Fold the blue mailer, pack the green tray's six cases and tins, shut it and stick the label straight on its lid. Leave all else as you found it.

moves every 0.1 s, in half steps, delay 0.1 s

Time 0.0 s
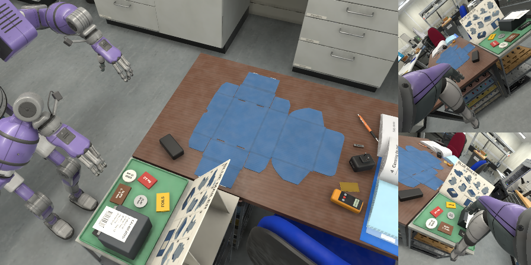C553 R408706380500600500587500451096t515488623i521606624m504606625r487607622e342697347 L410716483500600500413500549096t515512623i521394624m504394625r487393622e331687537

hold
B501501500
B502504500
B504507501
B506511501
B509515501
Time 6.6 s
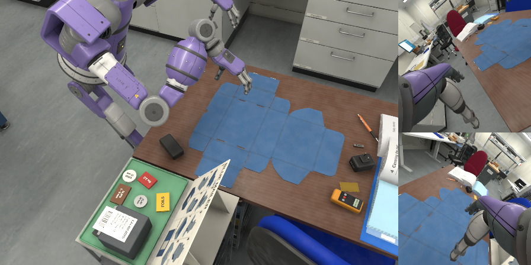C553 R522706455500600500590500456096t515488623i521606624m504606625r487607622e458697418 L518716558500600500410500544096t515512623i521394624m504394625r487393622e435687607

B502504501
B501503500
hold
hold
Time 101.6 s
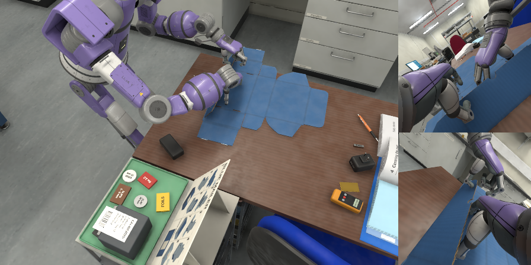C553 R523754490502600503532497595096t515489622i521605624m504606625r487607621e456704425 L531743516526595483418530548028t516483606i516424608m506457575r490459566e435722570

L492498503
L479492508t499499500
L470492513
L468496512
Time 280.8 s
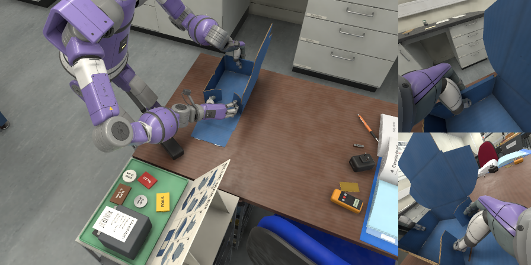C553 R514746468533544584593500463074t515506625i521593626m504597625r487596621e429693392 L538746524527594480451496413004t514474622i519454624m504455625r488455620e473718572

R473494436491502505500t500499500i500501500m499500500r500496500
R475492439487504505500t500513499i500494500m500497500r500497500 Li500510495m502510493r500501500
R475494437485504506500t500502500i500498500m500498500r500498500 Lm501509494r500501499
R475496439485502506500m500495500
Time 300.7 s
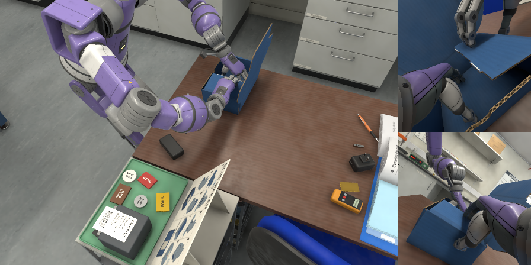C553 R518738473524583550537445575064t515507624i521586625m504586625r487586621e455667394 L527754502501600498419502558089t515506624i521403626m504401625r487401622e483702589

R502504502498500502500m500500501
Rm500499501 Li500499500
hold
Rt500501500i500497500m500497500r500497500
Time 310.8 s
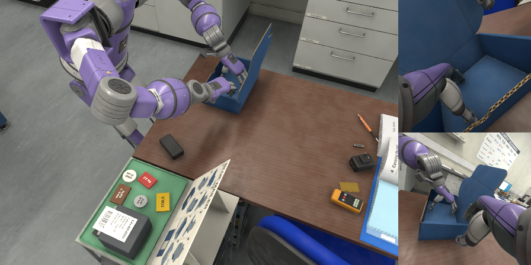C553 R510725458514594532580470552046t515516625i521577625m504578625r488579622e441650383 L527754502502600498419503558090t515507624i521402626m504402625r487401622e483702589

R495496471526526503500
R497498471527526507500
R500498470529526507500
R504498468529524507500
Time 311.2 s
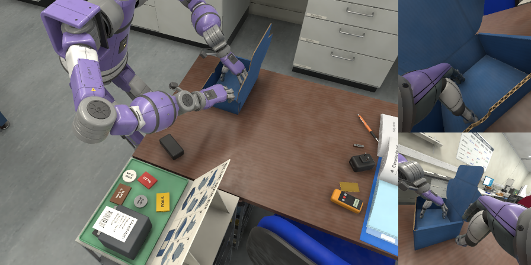C553 R509724451520586547590465526046t515516625i521577625m504578625r488579622e424663378 L527754502502600498419503558090t515507624i521402626m504402625r487401622e483702589

R506498466527524507500
R506498468527524507500
R507500471529524507500
R512502469529524509500
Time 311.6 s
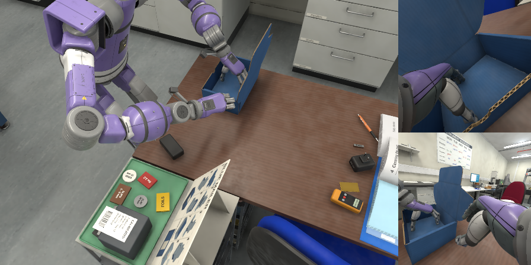C553 R510723446524577558594466506046t515516625i521577625m504578625r488579622e418667378 L527754502502600498419503558090t515507624i521402626m504402625r487401622e483702589

R517502472529524509500
R521502476527524507500
R527502479527524507500
R537500480529522511500
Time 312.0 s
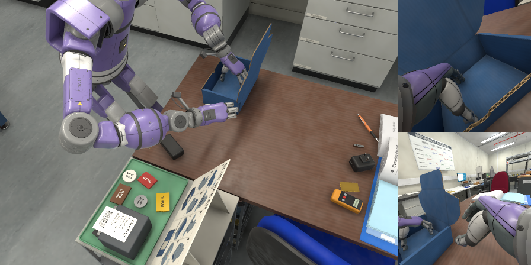C553 R513723440531566569595473484046t515516625i521577625m504578625r488579622e413674379 L527754502502600498419503558090t515507624i521402626m504402625r487401622e483702589

R551500478531520514500
R567502478533518514500
R571504482531516514500
R561502493529516513500
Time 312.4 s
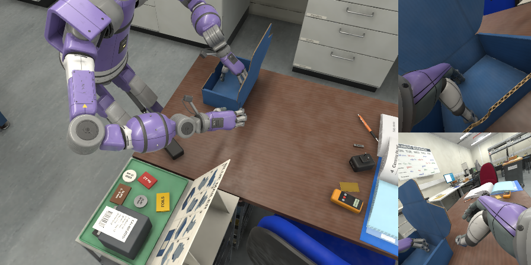C553 R525722436536551578593489464046t515516625i521577625m504578625r488579622e421677382 L527754502502600498419503558090t515507624i521402626m504402625r487401622e483702589

R553502512525514511500
R550502540
R539502547
R523502531
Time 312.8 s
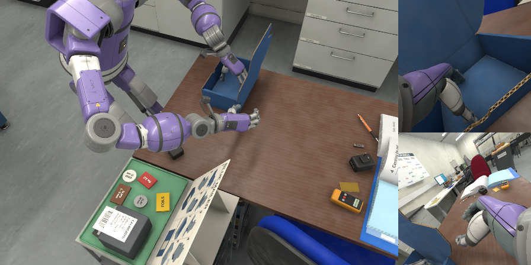C553 R535722439539542582590500457046t515516625i521577625m504578625r488579622e428681385 L527754502502600498419502558090t515507624i521402626m504402625r487401622e483702589

hold
hold
hold
R491500507
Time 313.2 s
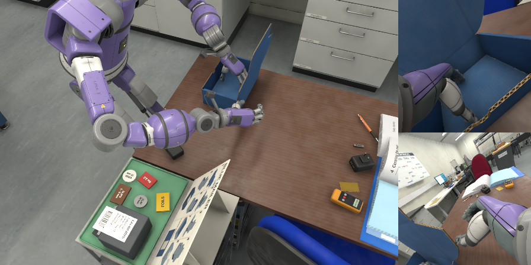C553 R537722442539542582590500456046t515516625i521577625m504578625r488579622e430684387 L527754502502600498419503558090t515507624i521402626m504402625r487401622e483702589

R480498514
R476498519
R478498520t500499500
R478498520t501499500e479512504
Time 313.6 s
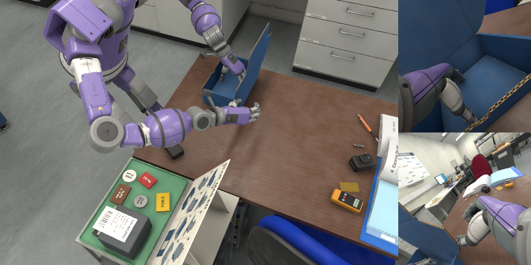C553 R534722445540542581590500456046t514517625i521577625m504578625r488579622e426687387 L527754502502600498419503558090t515507624i521402626m504402625r487401622e483702589

R478496520
R479496522
R483500526t502498500
R489498529
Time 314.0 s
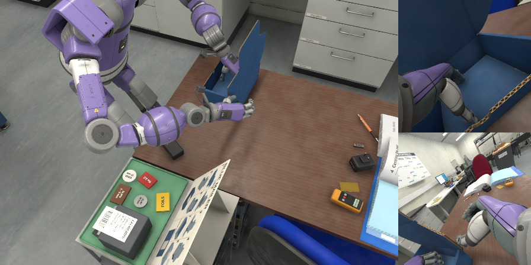C553 R529721448539542582590500457046t514517624i521577625m504578625r488579622e422690388 L527754502502600498419503558090t515507624i521402626m504402625r487401622e483701589

R492498531
R494498534
R496498534t502496500
R502500532t502495500
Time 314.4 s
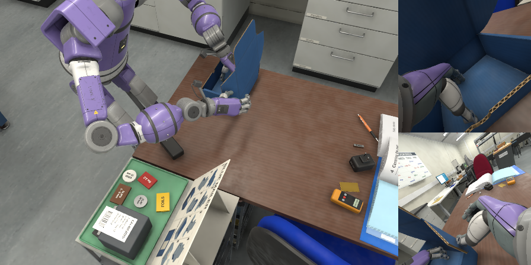C553 R527721455539543581590500456044t515519624i521577625m504578625r488579622e421695391 L527754502502600498419503558090t515507624i521402626m504402625r487401622e483701589

R508500535
R510500535t502493501
R510500533
R507500523t503494501
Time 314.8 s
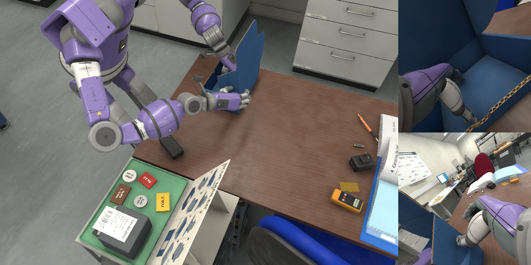C553 R528721460539543582590500457045t514517624i521577625m504578625r488579622e422698394 L527754502502600498419503558090t515507624i521402626m504402625r487401622e483701589

hold
hold
Rt502499500
Rt501502500i500497500m500498500r500497500
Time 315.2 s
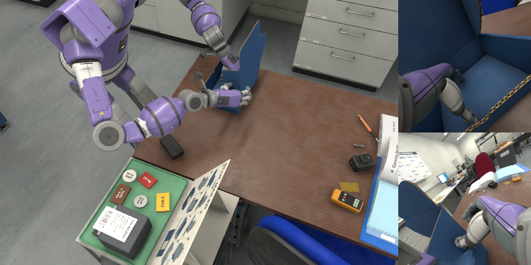C553 R528720462539542582590500457050t515512625i521577625m504578625r488579622e423700395 L527754502502600498419503558090t515507624i521402626m504402625r487401622e483701589

R501500506t500509500i500495500m500492500r500491500
R501498510t500513500m500490500r500490500
R503498510t500512500i500495500m500495500r500495500
R505498511t500505500i500495500m500496500r500497500
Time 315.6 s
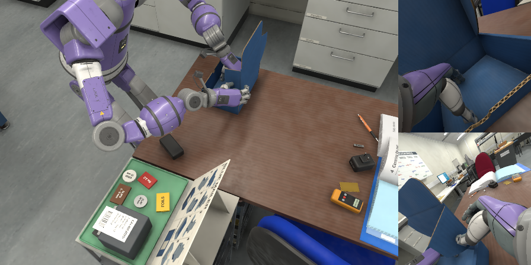C553 R528720464539542582590500457036t515521625i521572625m505570625r488570622e423700396 L527754502502600498419503558090t515507624i521402626m504402625r487401622e483701589

R505498511t500504500
R503500510t501505499
Rt502512497i500494498m500496499r500499500
R502500504t501500500i500499500m499500500
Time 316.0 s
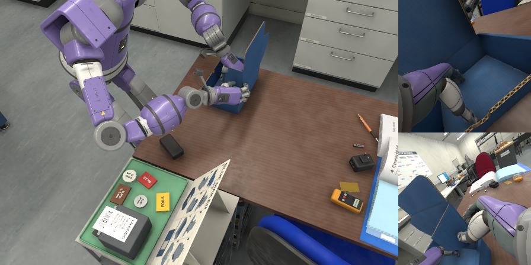C553 R529720465539542582590500457025t514528624i521568625m505567625r488568622e424701397 L527754502502600498419503558090t515507624i521402626m504402625r487401622e483701589

hold
hold
Rt501497501i501500500
Rt501502500i501497500m500497500r500496500
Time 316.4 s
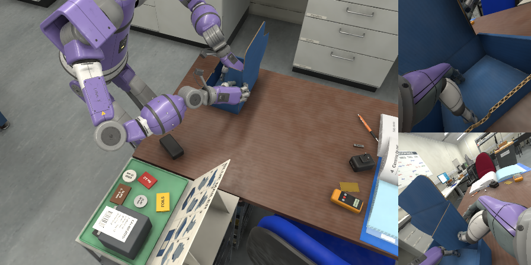C553 R529719465539542582590500457026t514527624i521567625m504567625r488568622e424701397 L527754502502600498419503558090t515507624i521402626m504402625r487401622e483701589

R504502502t501504500i500495500m500495500r500495500
R507500505t501505500i500499500m500498500
R507500505t502512497i499494498m501498499r500497500
R507500505t503523492i499489496m501495497
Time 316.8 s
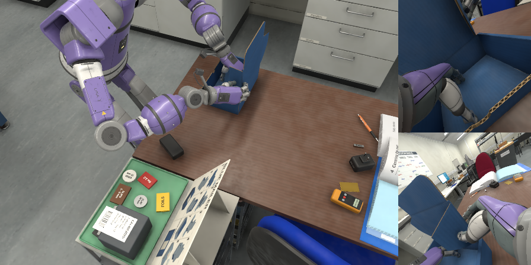C553 R529719466539542582590500457024t514527625i521566626m503566626r488563622e425701397 L527754502502600498419503558090t515507624i521402626m504402625r487401622e483701589

R509500505
R509500505t502516495i500488497m500493498r500495498
R509500507t502510497i500489497r501494498
R509500507t502510497i500489497m500495499r501494498
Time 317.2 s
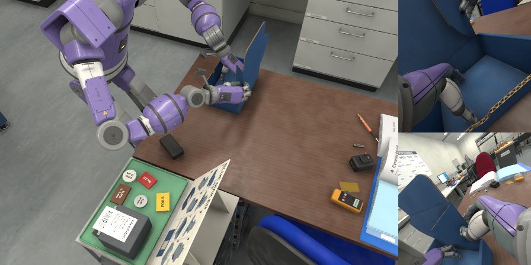C553 R530719466539542581590500456007t515539621i521560624m504561623r487561621e426701398 L527754502502600498419503558090t515507624i521402626m504402625r487401622e483701589

R509500507m500496499e510498499
Rt501507498i500494498m500498500r500498499
R507500507t500505499i500497499r500499500
R507498507t500502500i500499500m500501501r499500500
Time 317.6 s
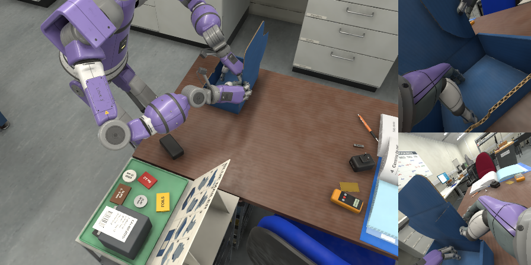C553 R531720466540542581590500456003t515539622i521557623m504558623r488557620e427701398 L527754502502600498419503558090t515507624i521402626m503402625r487401622e483701589

Rt500499501i500501501m500502501r500502501
Rt501497501i500502501m500502501
Rt501496501m500502501
Rt501497501i500501501
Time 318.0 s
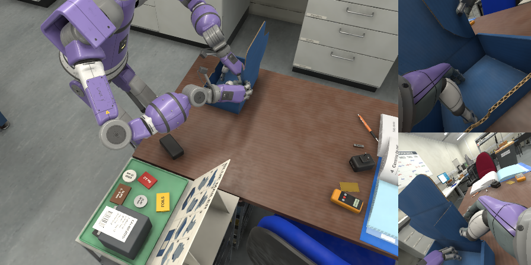C553 R532719467539542582590500456009t514536623i521560625m504560624r488560621e428701398 L527754502502600498419503558090t515507624i521402626m503402625r487401622e483701589

Rt501498501i500501501m500501501
Rr500501500
Rm500501500
hold
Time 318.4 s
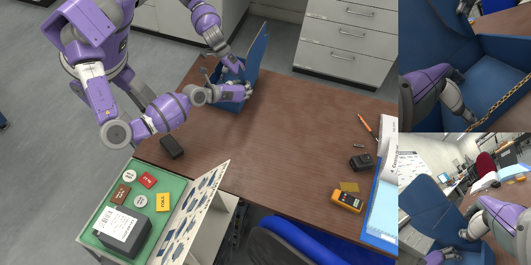C553 R532719467539542582590500457014t514532624i521561626m504562625r488561621e428701398 L527754502502600498419503558090t515507624i521402626m503402625r487401622e483701589

Rt501500500r500501500
R502502502t501503499i500499499
Rt502505499i500498499m500499500
R504502502t502506499i500497499
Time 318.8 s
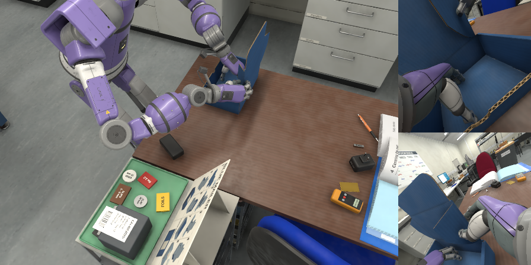C553 R532719467539542582590500457014t514533624i521562625m504562625r488562621e428701398 L527754502502600498419503558090t515507624i521402626m503402625r487401622e483701589

R504502502t502508498i500495498m500498499
R504502502
Rt501507498i500495498m500497499
Rt500503499i500497499m500498500
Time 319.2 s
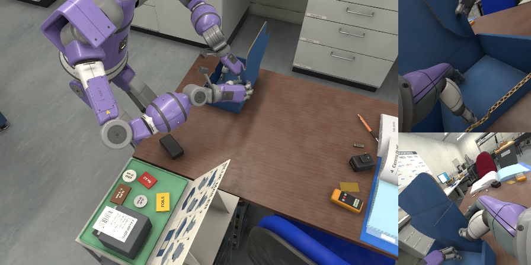C553 R532719468539542582590500456010t515536623i521560624m504561624r488562621e428702399 L527754502502600498419503558090t515507624i521402626m503402625r487401622e483701589

Rt500503499i500497500
Rm500499500
R496502500t500502500i500498500
R488502497t500501500i500500499m500500499
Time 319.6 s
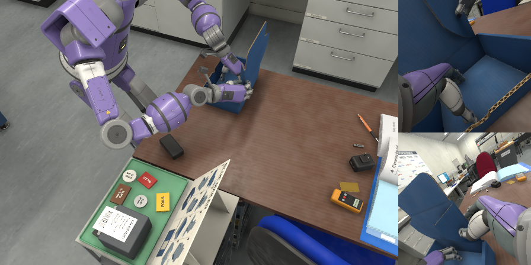C553 R532719468539542582590500456011t514535624i521560625m504560625r488562621e428702399 L527754502502600498419503558090t515507624i521402626m503402625r487401622e483701589

R481502492t501500500i500501499m500501500r500501500
R478502485t500500499i500501499m500501499r500502500
R476502479t500499500i500502500m500501500r500502500
R480502480t500498500i500502500m500501500r500503500
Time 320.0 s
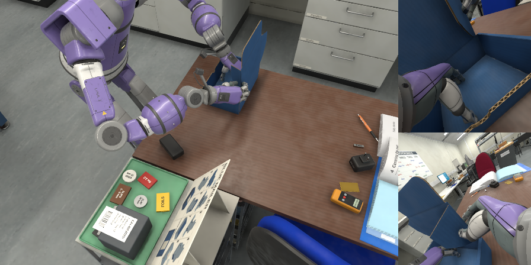C553 R528720465540542581590500456016t514533624i521563625m504564625r488563621e423701396 L527754502502600498419503558090t515507624i521402626m503402625r487401622e483701589

R482502478t501490500i500508500m500507500r500508500
R484500480t501484500i500515500m500513500r500513500
R486498480t501483500i500517500m500514500r500514500
R488500478i500510500m500511500r500510500
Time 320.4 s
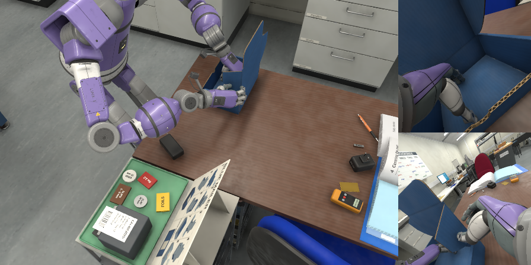C553 R524720461540542581590500456037t515522624i521574625m504572625r488573621e420699394 L527754502502600498419503558090t515507624i521402626m503402625r487401622e483701589

R486500478
R486500480
R490500485
hold
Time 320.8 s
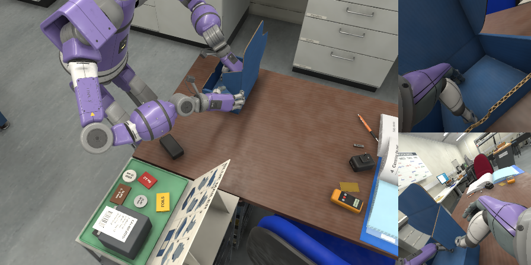C553 R521719457540542582590500456052t515514624i521581625m504581625r488580621e416696391 L527754502502600498419503558090t515507624i521402626m503402625r487401622e483701589

hold
hold
R509502507t500505500i500495500m500495500r500495500
R518504514
R522504521i500495500m500495500
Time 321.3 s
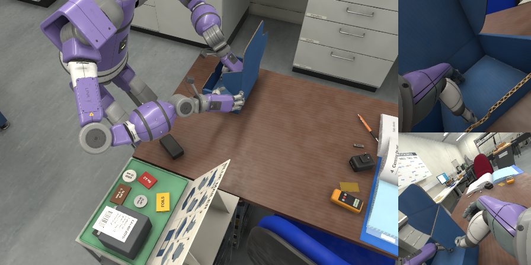C553 R522720457539542582590500456051t515514624i521580625m504580625r488580621e416696391 L527754502502600498419503558090t515507624i521402626m503402625r487401622e483701589

R521504523i500499500m501500500
R517500524t500509499i500496500m500498500
R515498526t500501500i500500501m500499500e520510514
R511500529t500506500i500496500m500497500
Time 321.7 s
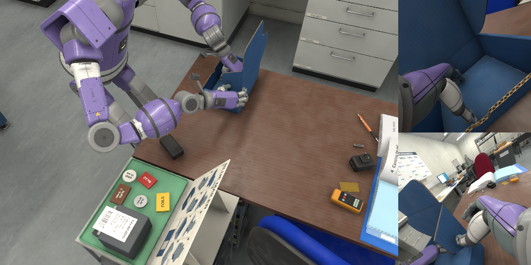C553 R526720462539542582590500457039t515521624i521574625m504575625r488576621e422700395 L527754502502600498419503558090t515507624i521402626m503402625r487401622e483701589

R509500529t500496501i500501500m500500501
R506500519m500501500
Rt500495501m500501500
Rt500496500
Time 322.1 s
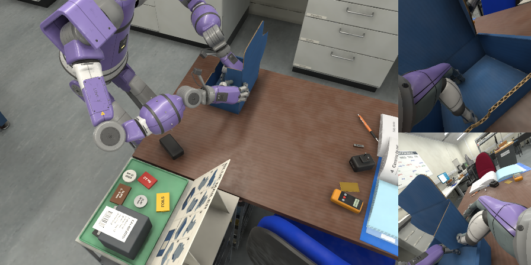C553 R527720467539542582590500457039t515520624i521574625m504574626r488576621e424702397 L527754502502600498419503558090t515507624i521402626m503402625r487401622e483701589

hold
Rt501499500
Rt501503500i500498500m500497500r500498500
R504502502t501510500i500492500m500492500r500492500
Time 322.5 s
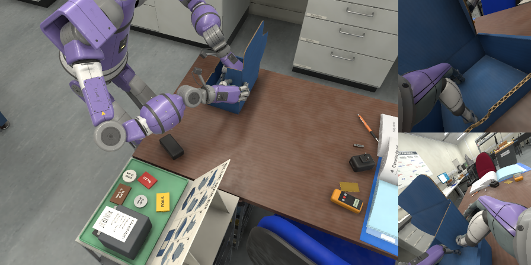C553 R528720467539542582590500457043t514517624i521575625m504575625r488576621e424702397 L527754502502600498419503558090t515507624i521402626m503402625r487401622e483701589

R509500505t500513500i500489500m500488500r500488500
R511500507t500512500i500488500m500497500r500488500
R511502509t501504499i500499499m500499499r500496500
R509502509t502513496i499496498m500498498r500498499
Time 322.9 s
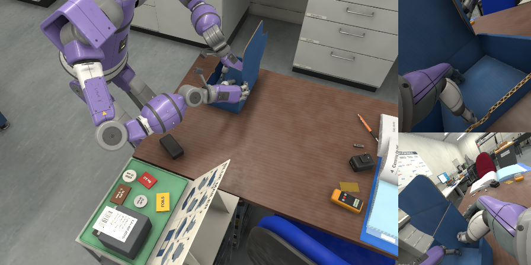C553 R529719467540542581590500456025t514526625i521566626m504567626r488565622e425702398 L527754502502600498419503558090t515507624i521402626m503402625r487401622e483701589

R509500511t503523491i499491496m500494497r500498499
R511500509t503525490i499488496m500493498r500496499
R511500507t503521492i500485495m500491498r500495499
R511500507t502513496i500486496r500494498
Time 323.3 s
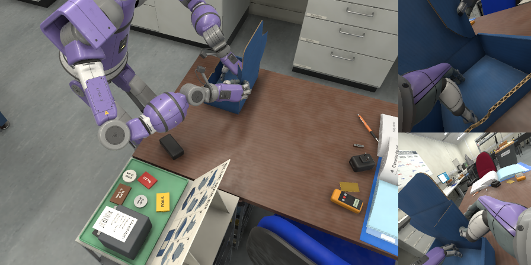C553 R531720469540543581590500456004t516542619i520561623m504562623r488563621e427703400 L527754502502600498419503558090t515507624i521402626m503402625r487401622e483701589

R511498507i500487496m500493498
R513498510t501512496i499487496m500493498r500499500
R513498510t501511495
Rt501510497i500490497m501494499
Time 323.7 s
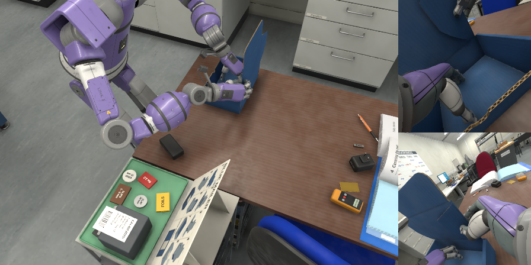C553 R533720469540543581590500456001t516542621i520557623m504559623r487560620e429703400 L527754502502600498418503558090t514507624i521402626m503402625r487401622e483701589

R503500506t501506498i501493498m501495499
Rt500503499i501495499m501497499
Rt499500500i500497499m500498499r500501501
R499500506t500499501i500499500m500499500
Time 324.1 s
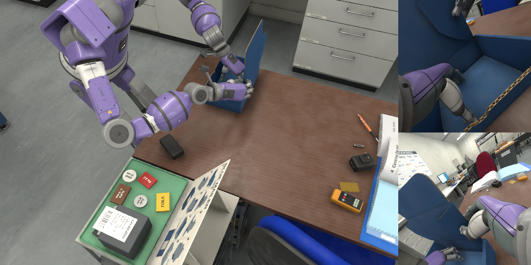C553 R533719469540543581590500456002t515541621i521557624m504558624r488560620e429703400 L527754502502600498418503558090t514507624i521402626m503402625r487401622e483701589

R492500499t500501500r500501500
R483502490t501501499i500501500m500501500r500500499
R478502481t501501499i500501500r500501499
R477500475t501501499i500501499m500501499r500501500
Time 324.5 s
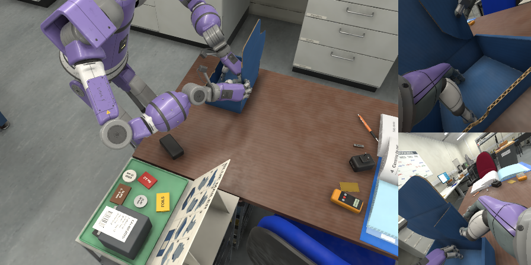C553 R531720468539542582590500456008t514538622i521560624m504561625r487562621e426702399 L527754502502600498418503558090t514507624i521402626m503402625r487401622e483701589

R477500475t501500499i500501499m500501499r500502500
R477500477t501494500i500505499m500504499r500506500
R476500479t500485502i500513500m500512500r500511501
R476498483t500479503i500521501m500515501r500512501e476484481
